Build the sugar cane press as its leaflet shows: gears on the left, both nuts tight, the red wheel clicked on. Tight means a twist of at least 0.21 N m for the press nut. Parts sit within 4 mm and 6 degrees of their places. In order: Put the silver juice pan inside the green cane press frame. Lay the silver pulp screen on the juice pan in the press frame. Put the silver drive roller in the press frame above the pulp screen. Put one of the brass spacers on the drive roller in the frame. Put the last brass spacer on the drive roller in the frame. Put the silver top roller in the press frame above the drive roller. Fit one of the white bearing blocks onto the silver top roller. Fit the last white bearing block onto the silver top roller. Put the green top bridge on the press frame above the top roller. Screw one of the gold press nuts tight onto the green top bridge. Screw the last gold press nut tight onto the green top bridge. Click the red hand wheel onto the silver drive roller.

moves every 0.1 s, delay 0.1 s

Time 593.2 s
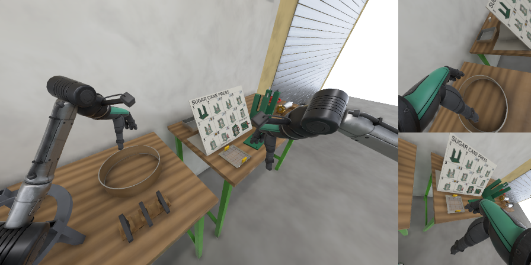C535 R552571328500600500497500600096t515488623i521606624m504606625r487607622l472604602e620550259 L436570348500600499504499400096t515512623i521394624m504394625r487393622l472396602e409580270 E498529

hold
R500496500 L500496500
R500489499e497498500 L500489499e501490499
R500480499501500500500e495494499 L500479499501500500500e501480497
R500473499e493489499 L500472499e501472497
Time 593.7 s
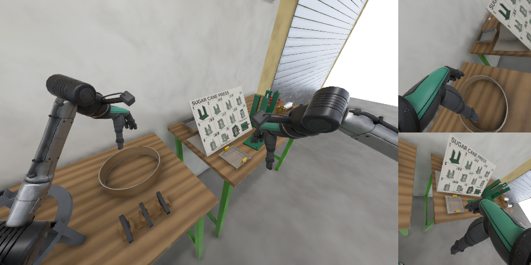C535 R552571329500600500497500600096t515488623i521606624m504606625r487607622l472604602e620552259 L436569348500600499504499400096t515512623i521394624m504394625r487393622l472396602e409581271 E498529

R500472498e493487501 L500472498e502472498
R500475499e494486501 L500475499e502474498
R500479501e495485499 L500479501e502476497
R500481501e495486499 L500481501e502477497
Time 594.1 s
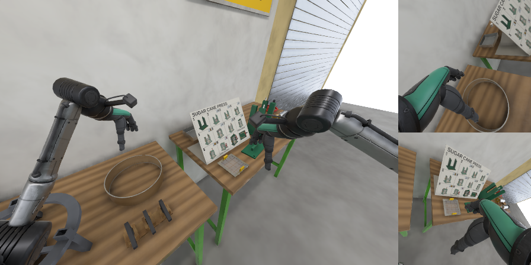C533 R551570332500600501497499600096t515488623i521606624m504606625r487607622l472604602e617558264 L436569352500600500504500400096t515512623i521394624m504394625r487393622l472396602e410580274 E498529

R500481501e494487499 L500481501e502477497
R500485500499500500500e494489498 L500485500e502479495
Re495495497 L500493500499500500500e501487494
hold
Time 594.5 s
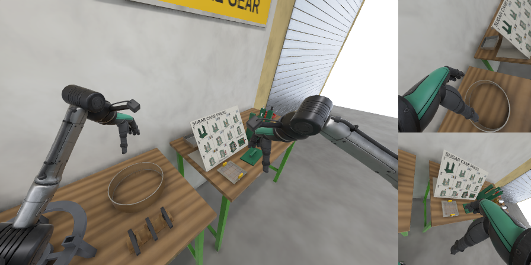C531 R551573335500600500497500600096t515488623i521606624m504606625r487607622l472604602e615562266 L436571355500600500504500400096t515512623i521394624m504394625r487393622l472396602e410581275 E498529

hold
L500500501
hold
hold
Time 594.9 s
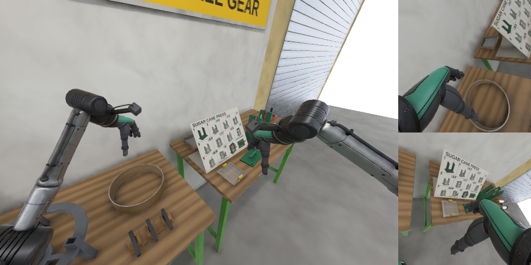C531 R551574336500600500497500600096t515488623i521606624m504606625r487607622l472604602e614563265 L436573356500600499504499400096t515512623i521394624m504394625r487393622l472396602e410581274 E498529

E504507
E518528
E535556
E547575
E545572
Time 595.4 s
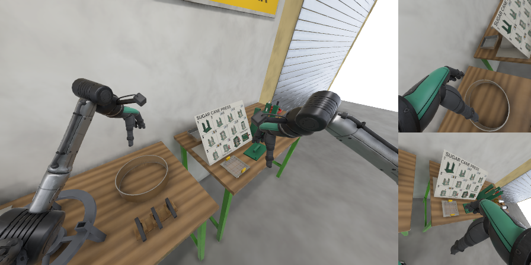C536 R557572334500600500502500600096t515488623i521606624m504606625r487607622l472604602e616561260 L443571360500600499498499400096t515512623i521394624m504394625r487393622l472396602e413579280 E501534

E531549
hold
hold
hold
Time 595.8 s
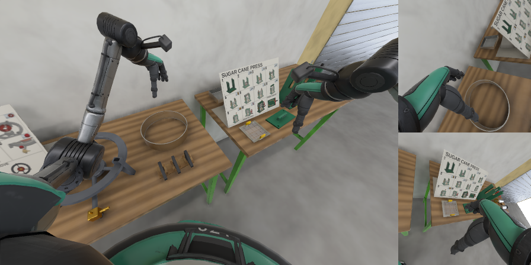C550 R573567327500600500517500598096t515488623i521606624m504606625r487607622l472604602e620556245 L464566370500600499483499401096t515512623i521394624m504394625r487393622l472396602e422574296 E510548

hold
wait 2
B500499499
B502494496
R500500500 B506486491
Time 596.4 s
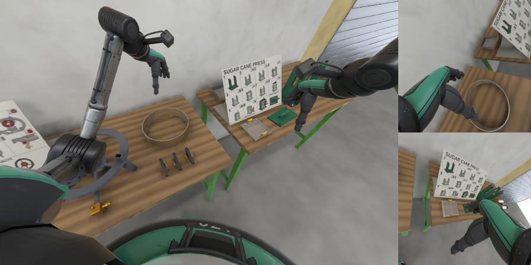C550 R573567327500600500518500598096t515488623i521606624m504606625r487607622l472604602e620556245 L465566370500600499482499402096t515512623i521394624m504394625r487393622l472396602e422574297 E510548

B509477484
B512468477
B515459471
B518451467
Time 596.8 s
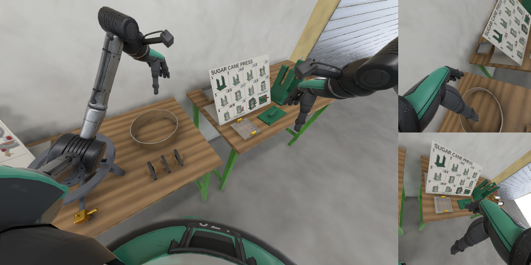C550 R573567327500600500518500598096t515488623i521606624m504606625r487607622l472604602e618556245 L465566370500600499482499402096t515512623i521394624m504394625r487393622l472396602e420574295 E510548

B520445462
B522439458
B523435455
B524431453
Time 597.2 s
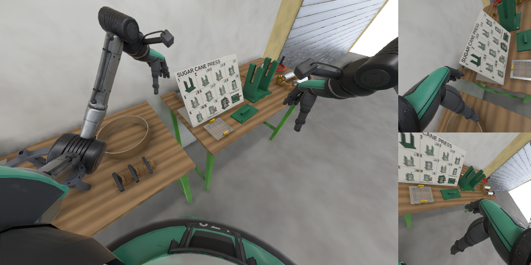C550 R573567327500600500518500598096t515488623i521606624m504606625r487607622l472604602e617556246 L465566370500600499482499402096t515512623i521394624m504394625r487393622l472396602e419574295 E510548

B525430452
B525429452
B524430452
B524432453
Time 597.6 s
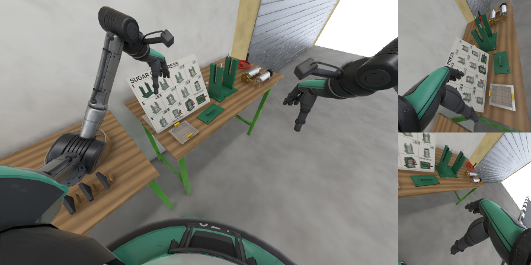C550 R573567327500600500518500598096t515488623i521606624m504606625r487607622l472604602e616556246 L464566370500600499482499402096t515512623i521394624m504394625r487393622l472396602e417574294 E510548

B523437456
B521442460
B519448464
B517454469
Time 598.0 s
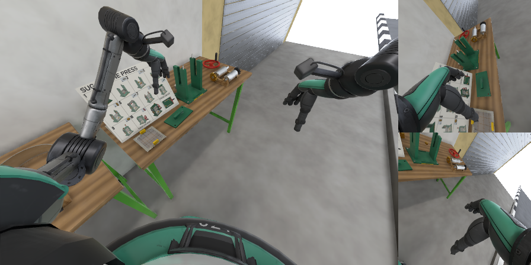C550 R573567327499600500518500598096t515488623i521606624m504606625r487607622l472604602e616556245 L464566370499600499482499402096t515512623i521394624m504394625r487393622l472396602e418574295 E510548

B514462474
B511471480
B507481486
B504490493
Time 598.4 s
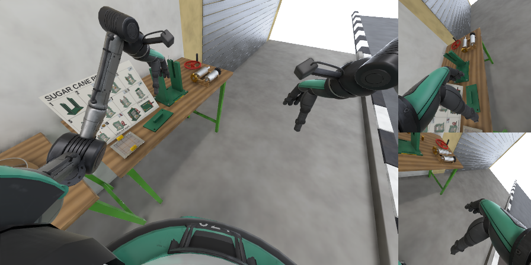C550 R573568327499600500518500598096t515488623i521606624m504606625r487607622l472604602e617556245 L464566370499600499482499402096t515512623i521394624m504394625r487393622l472396602e420574296 E510548

hold
hold
hold
hold
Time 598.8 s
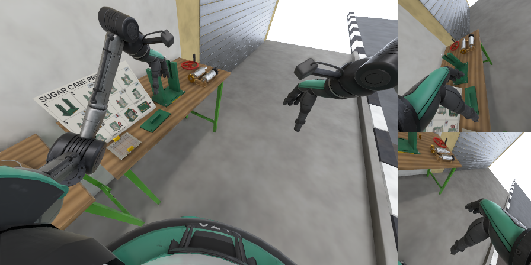C550 R573567327500600500518500598096t515488623i521606624m504606625r487607622l472604602e620556245 L465566370500600499483499402096t515512623i521394624m504394625r487393622l472396602e423574297 E510548

hold
hold
B502501500
B506501500
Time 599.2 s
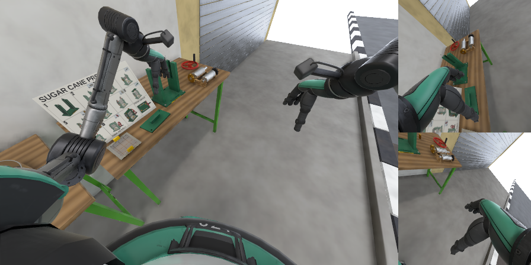C550 R573567327500600500518500598096t515488623i521606624m504606625r487607622l472604602e620556245 L464566370499600499482499402096t515512623i521394624m504394625r487393622l472396602e422574297 E510548

B510502500
B513503500
B517504500
B521504500
